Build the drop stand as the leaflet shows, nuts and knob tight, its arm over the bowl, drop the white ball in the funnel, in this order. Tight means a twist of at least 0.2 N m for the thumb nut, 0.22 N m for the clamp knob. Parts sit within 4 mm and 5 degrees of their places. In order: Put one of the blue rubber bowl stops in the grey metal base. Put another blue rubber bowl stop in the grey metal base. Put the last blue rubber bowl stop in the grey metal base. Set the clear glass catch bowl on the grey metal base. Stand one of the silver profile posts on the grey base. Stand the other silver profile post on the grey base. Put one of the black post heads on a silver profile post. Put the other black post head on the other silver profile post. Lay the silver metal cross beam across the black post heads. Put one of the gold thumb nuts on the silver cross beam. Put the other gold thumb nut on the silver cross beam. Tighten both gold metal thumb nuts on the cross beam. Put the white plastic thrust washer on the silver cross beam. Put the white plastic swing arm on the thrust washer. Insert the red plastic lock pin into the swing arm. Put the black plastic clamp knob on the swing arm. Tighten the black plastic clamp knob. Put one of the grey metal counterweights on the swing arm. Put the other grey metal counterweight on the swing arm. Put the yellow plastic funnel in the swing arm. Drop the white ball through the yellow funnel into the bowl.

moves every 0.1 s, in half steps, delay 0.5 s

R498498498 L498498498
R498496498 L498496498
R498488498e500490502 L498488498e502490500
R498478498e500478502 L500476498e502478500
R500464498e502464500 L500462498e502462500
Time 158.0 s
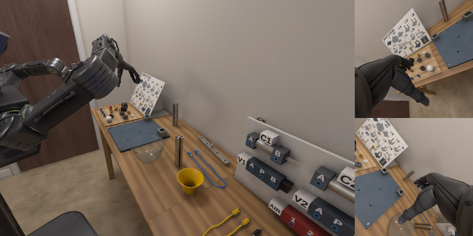C526 R439556464500600500567500575080t513490603i518589604m503589605r489590602l476588586e441528374 L355587511500600500434500425081t513510603i518411604m503410605r489410602l476412586e265556506

R501452496e502454500 L500452498e502452500
R501440496e500446502 L498440498e502444500
R499432496e497442503 L498432498e502442500
R498434498e497444503 L498434498e504442501
R498440498e499446504 L498440498e504446501
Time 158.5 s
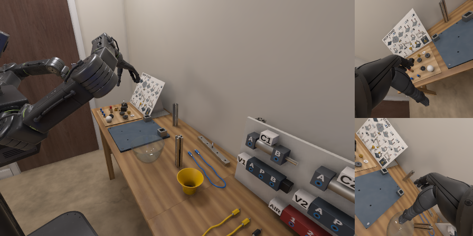C526 R439555464500600500567500575080t513490603i518589604m503589605r489590602l476588586e441527374 L355586511500600500434500425081t513510603i518411604m503410605r489410602l476412586e265555506

R498444498e500448502 L500444498e502446500
R498450498e502450502 L500450498e502450500
R498448498e502448502 L500448498e502448500
R500446498e502446502 L498446498e502446500
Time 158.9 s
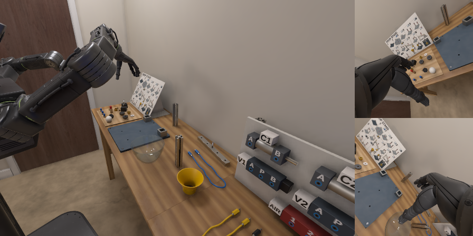C526 R439546464500600500567500575080t513490603i518589604m503589605r489590602l476588586e441519374 L355577511500600500434500425081t513510603i518411604m503410605r489410602l476412586e265546506

R500442498e500444502 L498442498e502444500
R500444498e500446502 L499444496e502444500
R498446498e500448502 L499448496e502448500
R498450498e502450502 L498450498e502448500
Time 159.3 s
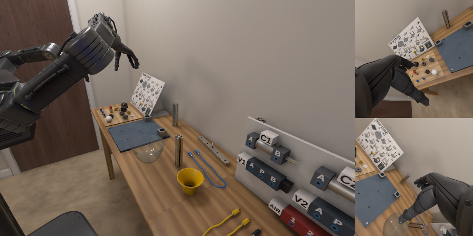C526 R439536464500600500567500575080t513490603i518589604m503589605r489590602l476588586e441510374 L355567511500600500434500425081t513510603i518411604m503410605r489410602l476412586e265537506

R498448498e502448502 L498448498e502448500
R498446498e502446500 L498446498e502446500
R499442496e500444502 L498442498e502444500
R499444496e500446500 L498444498e502444500
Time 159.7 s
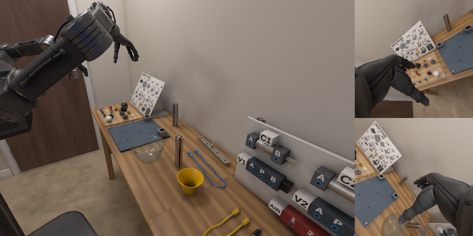C526 R439527464500600500567500575080t513490603i518589604m503589605r489590602l476588586e441501374 L355558511500600500434500425081t513510603i518411604m503410605r489410602l476412586e265529506

R499444496e500448502 L500444498e502446500
R498448498e502450502 L500446498e502448500
R500446498e502448502 L500446498e502448500
R500448498e502446502 L498446498e502446500
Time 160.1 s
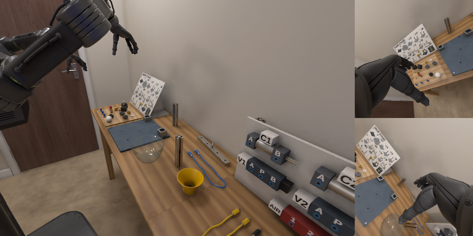C526 R439520464500600500567500575080t513490603i518589604m503589605r489590602l476588586e441493374 L355551511500600500434500425081t513510603i518411604m503410605r489410602l476412586e265520506

R498452498e502446500 L498452498e500446500
R499462496e502454500 L499462496e500454500
R499474496e502470500 L499476496e502470500
hold
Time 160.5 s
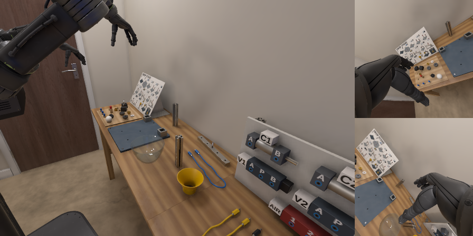C526 R439510464500600500567500575080t513490603i518589604m503589605r489590602l476588586e441484374 L355541511500600500434500425081t513510603i518411604m503410605r489410602l476412586e265511506

L500494498
hold
R498498498
hold
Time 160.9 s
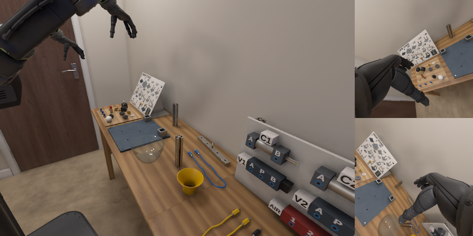C526 R439502464500600500567500575080t513490603i518589604m503589605r489590602l476588586e441475374 L355533511500600500434500425081t513510603i518411604m503410605r489410602l476412586e265503506

hold
B502500500
L498498498 B508499499
B518497498
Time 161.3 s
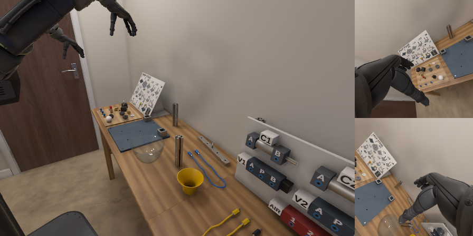C526 R439501464500600500567500575080t513490603i518589604m503589605r489590602l476588586e441473373 L355532511500600500434500425081t513510603i518411604m503410605r489410602l476412586e265501506

B529495496
B539494495
B546493495
B551492494
B554491494
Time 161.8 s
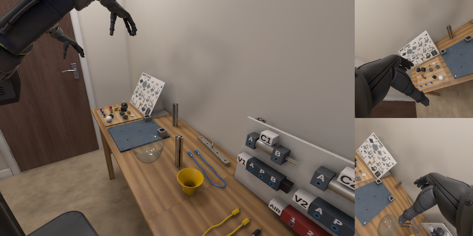C526 R439501464500600500567500575080t513490603i518589604m503589605r489590602l476588586e442473374 L355532511500600500434500425081t513510603i518411604m503410605r489410602l476412586e266501507

B554491493
B552491494
B549492494
B543493495
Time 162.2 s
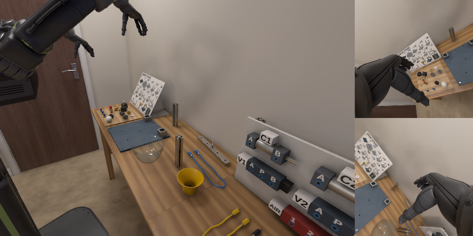C526 R452501472500600500568500574080t513490603i518589604m503589605r489590602l476588586e453473382 L368532521500600500433500426081t513510603i518411604m503410605r489410602l476412586e279501517

B535495496
B525496497
B514498498
hold
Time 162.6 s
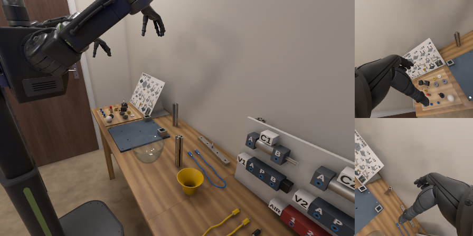C526 R471501484500600500569500572080t513490603i518589604m503589605r489590602l476588586e471473394 L388532534500600500431500427081t513510603i518411604m503410605r489410602l476412586e298501531

hold
hold
hold
hold
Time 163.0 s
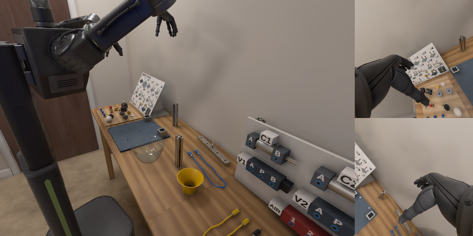C526 R485501492500600500570501572080t513490603i518589604m503589605r489590602l476588586e482473401 L402532543500600500430499428081t513510603i518411604m503410605r489410602l476412586e311501541

hold
hold
hold
hold
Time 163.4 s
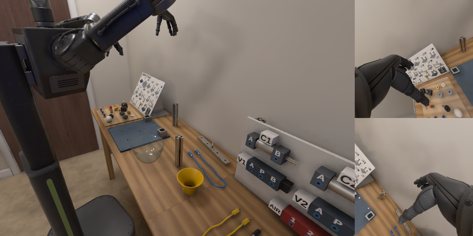C526 R484500491500600500570500572080t513490603i518589604m503589605r489590602l476588586e483473402 L402531543500600500430500428081t513510603i518411604m503410605r489410602l476412586e312501542

hold
hold
hold
L493514503
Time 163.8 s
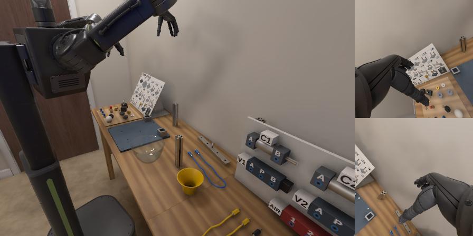C526 R485501493500600500570500572080t513490603i518589604m503589605r489590602l476588586e483473402 L403532544500600500430499428081t513510603i518411604m503410605r489410602l476412586e313501542

L483532504500498500500e479512493
L466564513500494500500e462528488
L453590518500492500500e449540481
L441612526500490500500
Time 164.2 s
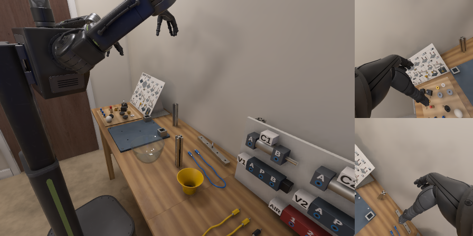C526 R484501492500600500570500572080t513490603i518589604m503589605r489590602l476588586e483473402 L403532543500600500430500428081t513510603i518411604m503410605r489410602l476412586e313501542

L437624527500490500500
L435628527500490500500
L435626527502488500500
L433626526502488500500
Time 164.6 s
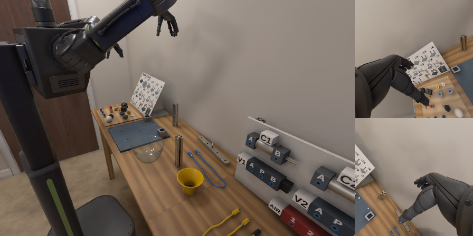C526 R485501492500600500570500572080t513490603i518589604m503589605r489590602l476588586e483473402 L401536545500600500431500428081t513510603i518411604m503410605r489410602l476412586e310503541

L433628526502488500500
L433630526500488500500
L433630526500490500500
L433628526500490500500
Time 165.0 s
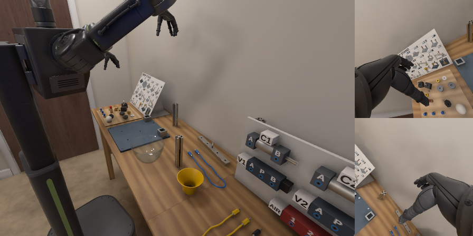C526 R485501492500600500570500572080t513490603i518589604m503589605r489590602l476588586e483473402 L391556550500600499435500424081t513510603i518411604m503410605r489410602l476412586e300512536

L431626526502490500500
L431626526502488500500
L431628526502488500500
L435628527500488500500
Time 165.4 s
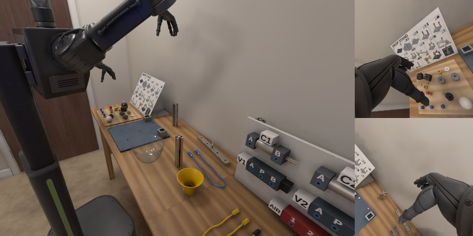C526 R485501492500600500570500572080t513490603i518589604m503589605r489590602l476588586e483473402 L381577554500600500440500420081t513510603i518411604m503410605r489410602l476412586e292519530

L439626528500490500500
L450620522500490500500e548526535
L462610516502492500500e548536533
L476586505
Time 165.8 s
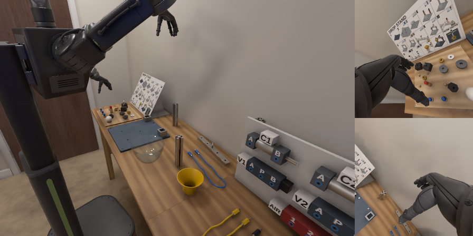C526 R485501492500600500570500572080t513490603i518589604m503589605r489590602l476588586e483473402 L370598559500600500445500416081t513510603i518411604m503410605r489410602l476412586e290520528

L490558500502496500500
L497530497
L498512498500498500500
hold
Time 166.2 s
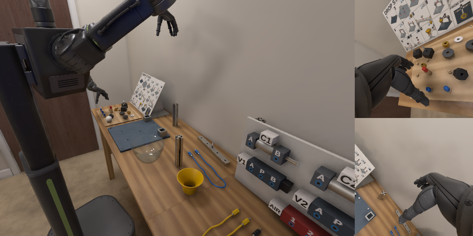C526 R485501492500600500570500572080t513490603i518589604m503589605r489590602l476588586e483473402 L360619564500600500451500413081t513510603i518411604m503410605r489410602l476412586e295522533

L500498498
hold
hold
hold
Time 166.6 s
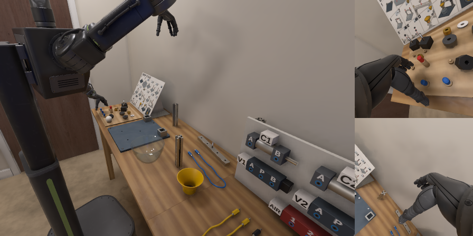C526 R485501492500600500570500572080t513490603i518589604m503589605r489590602l476588586e483473402 L357631565500600500453500412081t513510603i518411604m503410605r489410602l476412586e301527536

hold
L499496496
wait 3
L500498498
Lr500501500
Li501500500m501500500r500517501l501507503
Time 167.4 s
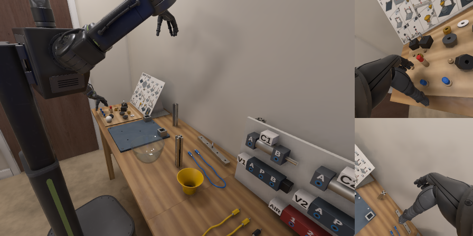C526 R485501492500600500570500572080t513490603i518589604m503589605r489590602l476588586e483473402 L357632565500600500453500412081t513510603i518411604m503410605r489410602l476412586e301528536

Li502500500r501544489l503531505
Lm502500500r502553464l506551488
Lr502536457l505545464
Ll505522461
Ll501503477
Ll500499492
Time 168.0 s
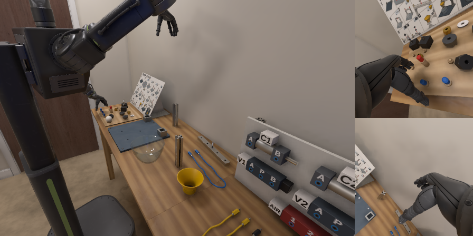C526 R485501492500600500570500572080t513490603i518589604m503589605r489590602l476588586e483473402 L357631565500600500453500412081t513510603i518411604m504410605r489415603l477414587e301528536

Lt500498501i500505501m500503500r500499496
Lt500492501i500511501m500508500
Lt500489501i500514501m500512500l500500499
Lt500488500i500512500m500512500r500500499
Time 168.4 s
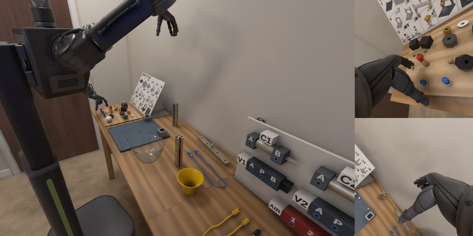C526 R485501492500600500570500572080t513490603i518589604m503589605r489590602l476588586e483473402 L357631565500600500453500412081t513510603i520411604m505410605r492467562l483468558e301528536

Lt500488500i500511500m500512500
Lt500488500i500511500m500512500
Lt500486500i500511500m500512500
Lt500489500i500505500m500511500
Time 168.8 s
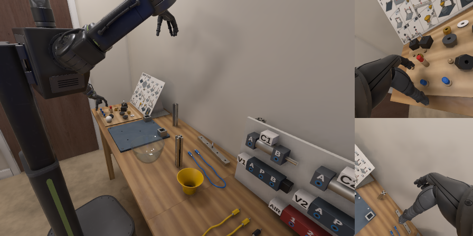C526 R485501492500600500570500572080t513490603i518589604m503589605r489590602l476588586e483473402 L357631565500600500453500412081t513509604i520414605m505412605r492466557l483467551e301528536

Lt500496500i500505500m500505500
Lt500497500m500503500
Lt500499500
Lt500494499i500504499m500504499r500500498l500500499
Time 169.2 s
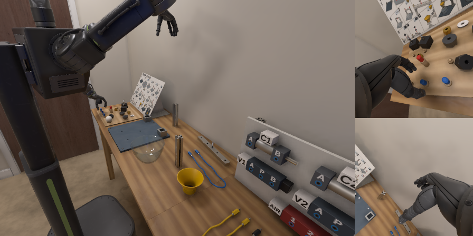C526 R485501492500600500570500572080t513490603i518589604m503589605r489590602l476588586e483473402 L357631565500600500453500412053t513494604i520431606m505428605r492466556l482467550e301528536

Lt500499500i500500499m500501500r499500500l500500501
Li500499500r500500501l500500501
Lr500500501
L498500498
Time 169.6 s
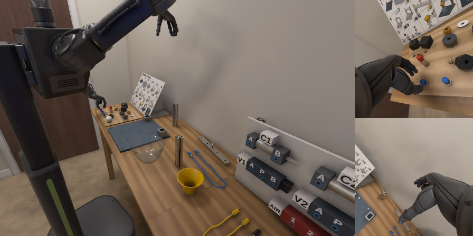C526 R485501492500600500570500572080t513490603i518589604m503589605r489590602l476588586e483473402 L357631565500600500453500412031t513483605i520440606m505439605r492466556l482467550e301528536

hold
L498508500
L500518500
L500532500
L498540498
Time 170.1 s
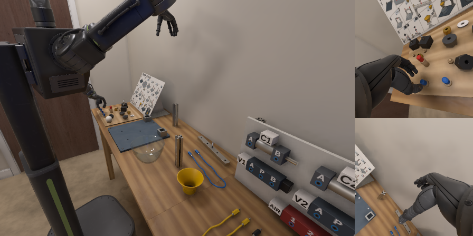C526 R485501492500600500570500572080t513490603i518589604m503589605r489590602l476588586e483473402 L357631565500600500453500412028t513481604i520440605m505441605r492466556l482467550e301528536

L499536496
L499526496
L498514498
hold
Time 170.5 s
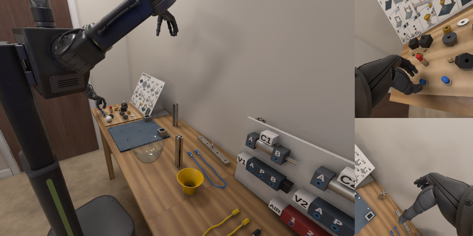C526 R485501492500600500570500572080t513490603i518589604m503589605r489590602l476588586e483473402 L356633565500600500453500412028t513481604i520440605m505441605r492466556l482467550e301528537

L500500498
hold
hold
Lt500495500i500505500m500505500
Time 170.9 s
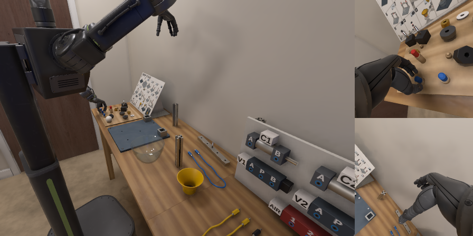C526 R485501492500600500570500572080t513490603i518589604m503589605r489590602l476588586e483473402 L356639565500600500453500412028t513481604i520440605m505441605r492466556l482467550e305532538

hold
Lt500495500i500505500m500505500
Lt500496500i500505500m500505500
Lt500496500i500505500m500505500
Lt500496500i500506500m500505500
Lt500496500i500506500m500505500
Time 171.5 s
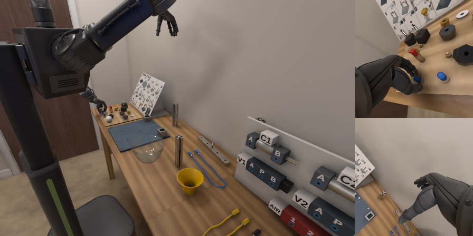C526 R485501492500600500570500572080t513490603i518589604m503589605r489590602l476588586e483473402 L356640565500600500453500412027t513481605i520441605m505442605r492466556l482467550e305532538

Lt500495500i500506500m500505500
Lt500499500i500502500m500502500
Lt500494498i499503498m500502498r500500499l500500499
L498494498t501489496i499505497m500504497r500500497l500500498
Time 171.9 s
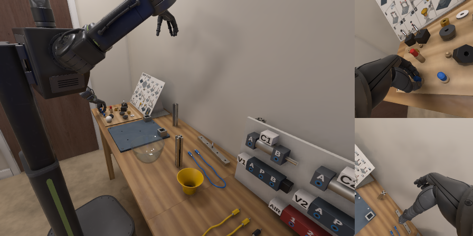C526 R485501492500600500570500572080t513490603i518589604m503589605r489590602l476588586e483473402 L356640565500600500453500412014t513475605i520448606m505448605r492466556l482467550e305532538

L498484498t501486495i499506497m499505497
L498472498t501488496l501500498
L501466496r500500498l501500498
L499470496i498507498r500500498
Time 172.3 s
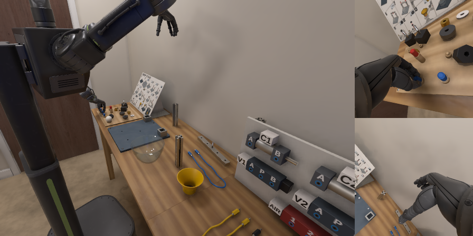C526 R485501492500600500570500572080t513490603i518589604m503589605r489590602l476588586e483473402 L356640565500600500453500412009t513473605i520452606m505452606r492466556l482467550e305532538

Lr500500498l500500498
hold
Lr500500498l500500498
hold
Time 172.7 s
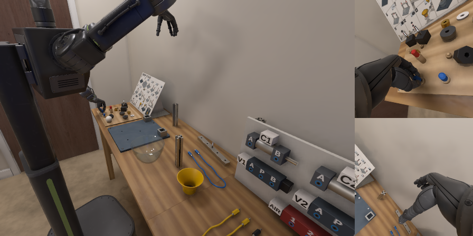C526 R485501492500600500570500572080t513490603i518589604m503589605r489590602l476588586e483473402 L356638565500600500453500412006t513471604i520452605m505452605r492466553l482467548e304531538

hold
L510482490r500499498l500499498
L523464480500502500500
L545444463502506500500
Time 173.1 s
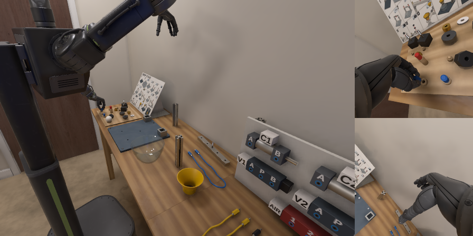C526 R485501492500600500570500572080t513490603i518589604m503589605r489590602l476588586e483473402 L356634565500600500453500412006t512471604i520452606m505452605r492466551l482467546e302529537

L564438449502508500500
L587454431500510500500r500499499l500499499
L603480420500510500500e560520534
L615500413498510500500
L620510410500510500500
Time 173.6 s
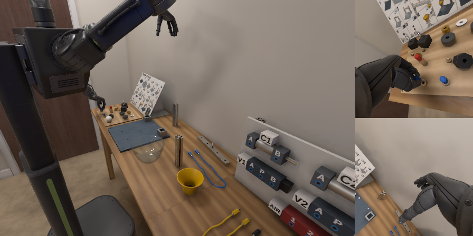C526 R485501492500600500570500572080t513490603i518589604m503589605r489590602l476588586e483473402 L357632564500600500453500412006t512471604i520452606m505452605r492466548l482466544e301528536

L619514407500510500500
L617516407500510500500e619558526
L616516409500510500500e625558517
L616514409498510500500e629552510
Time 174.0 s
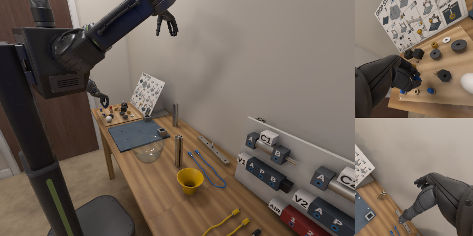C526 R484501492500600500570500572080t513490603i518589604m503589605r489590602l476588586e483473402 L370625555500600500449500414006t512471604i520452606m505452605r492465547l482465543e303528538

L616516409500510500500e630556498
L616518409500510500500e630554487
L614520408500510500500e628554475
L616518409500512498500e626550466
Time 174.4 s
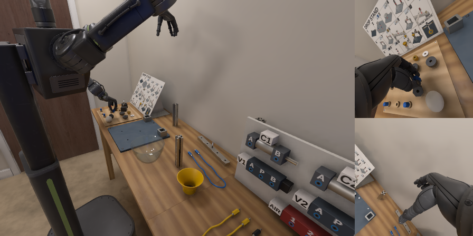C526 R485501492500600500570500572080t513490603i518589604m503589605r489590602l476588586e483473402 L389627540500600500444500417006t512471604i520452606m504452605r492465547l482465542e321536544

L615516406500512498500e622546457
L614514408500510498500e618542448
L609514413498508500500e609538442
L597516423498508500500e595532441
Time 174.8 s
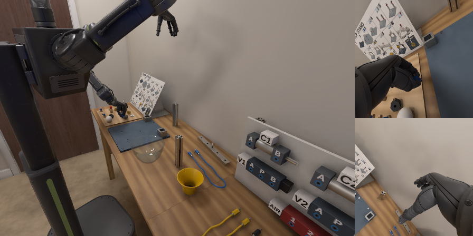C526 R485501492500600500570500572080t513490603i518589604m503589605r489590602l476588586e483473402 L408630526499600500440500420006t512471604i520452606m504452605r492465547l482465542e342546544

L570518444t502490497i498508497r499499500
L540516468500504498500
L515512487
hold
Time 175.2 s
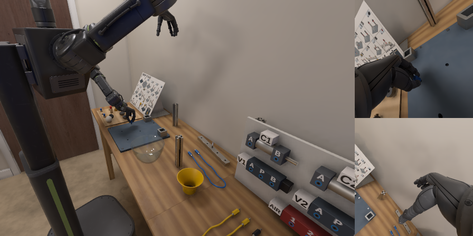C526 R485501492500600500570500572080t513490603i518589604m503589605r489590602l476588586e483473402 L427633511500600500435500424006t512471604i520452606m504452605r492465547l482465542e362554538

hold
hold
hold
hold
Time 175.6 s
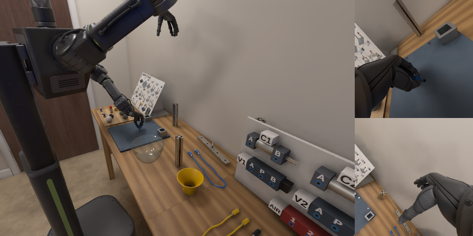C526 R485501492500600500570500572080t513490603i518589604m503589605r489590602l476588586e483473402 L441636501499600500432499426006t513471604i520452606m504453605r491464547l482465542e375558530

hold
hold
L496500501
hold
hold
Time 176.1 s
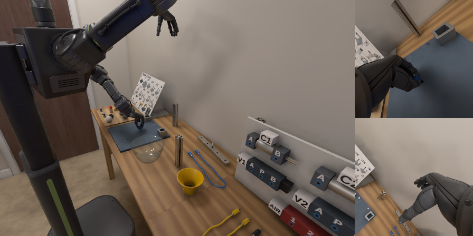C526 R485501492500600500570500572080t513490603i518589604m503589605r489590602l476588586e483473402 L441637500500600500432500427006t513471604i520452606m504453605r491464547l482465542e375559529

hold
L497500497505500497500
L497502497510500492500
L497506495512500490500
L497510497510500490500
L497512497508500493500
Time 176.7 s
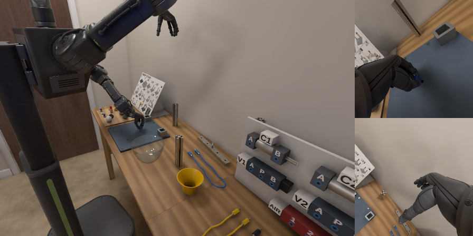C526 R485501492500600500570500572080t513490603i518589604m503589605r489590602l476588586e483473402 L441637500500600500432500427006t513471604i520452606m504453605r491464547l482465542e375559529

L497514497
L498514500
L498516500
L498514500
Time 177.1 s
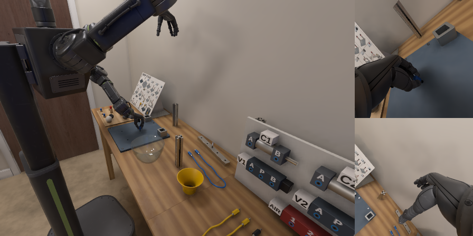C526 R485501492500600500570500572080t513490603i518589604m503589605r489590602l476588586e483473402 L441638500504600505432506427006t513471604i520452606m504453605r491464547l482465542e375560528

L498510500
hold
hold
L498500498
